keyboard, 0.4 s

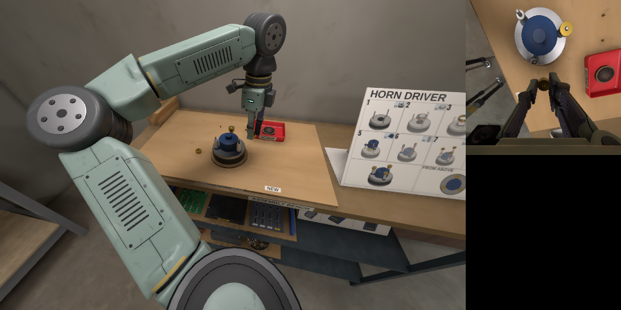R 62 294 402, 0 100 0, 43 0 90, 20. Base. Camera 436, 0 70 71, 100 0 0

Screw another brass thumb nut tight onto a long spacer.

> a35 f4 s2 q25 x9
